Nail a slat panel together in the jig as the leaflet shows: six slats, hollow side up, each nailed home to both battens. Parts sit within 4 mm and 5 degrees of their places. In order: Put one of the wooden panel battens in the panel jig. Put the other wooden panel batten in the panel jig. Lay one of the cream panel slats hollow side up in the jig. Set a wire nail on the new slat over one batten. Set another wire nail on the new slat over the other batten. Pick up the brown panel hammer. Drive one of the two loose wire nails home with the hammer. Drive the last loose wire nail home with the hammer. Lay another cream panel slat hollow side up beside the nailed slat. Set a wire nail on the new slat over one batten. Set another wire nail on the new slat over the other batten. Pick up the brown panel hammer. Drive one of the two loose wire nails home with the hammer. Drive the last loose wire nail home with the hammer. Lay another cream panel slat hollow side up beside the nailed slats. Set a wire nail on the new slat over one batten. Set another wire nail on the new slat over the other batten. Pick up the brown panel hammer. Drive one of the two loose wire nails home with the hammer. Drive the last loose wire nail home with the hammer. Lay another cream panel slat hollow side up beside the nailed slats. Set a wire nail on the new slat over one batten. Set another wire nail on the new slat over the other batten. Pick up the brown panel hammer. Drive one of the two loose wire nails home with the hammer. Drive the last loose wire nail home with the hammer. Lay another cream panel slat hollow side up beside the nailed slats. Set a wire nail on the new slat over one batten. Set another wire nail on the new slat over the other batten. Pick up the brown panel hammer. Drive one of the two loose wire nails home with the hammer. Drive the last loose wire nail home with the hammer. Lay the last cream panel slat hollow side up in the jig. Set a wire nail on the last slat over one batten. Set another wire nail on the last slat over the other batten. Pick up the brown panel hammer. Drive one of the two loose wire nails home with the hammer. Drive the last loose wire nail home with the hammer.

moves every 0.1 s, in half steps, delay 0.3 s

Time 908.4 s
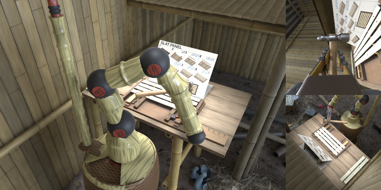C538 R548684495485483597500599517023e509604431

hold
R493492502
R490514505494500498500
R493628520468502493500
R496708529450502493500
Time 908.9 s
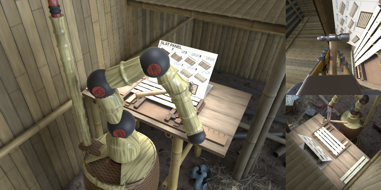C538 R548684494485483597500599517023e509603430

R498550506489502501500e507520501
R500358479529500504500
R494452489504500498500
R491634513470500492500
R499544507499500501500
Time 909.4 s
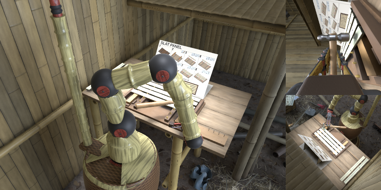C538 R548700497486496599501600504023e515610431

R505360483532500507500
R498450490504500501500
R488630513470498492500
R496544507497500500500e520530504
R503362481532500507500
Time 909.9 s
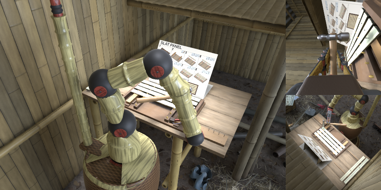C538 R548695497486493599501600507023e510605431

R495450490504500501500
R488630514470500492500
R498542506497500500500
R503362481533500505500
R497450492504500501500
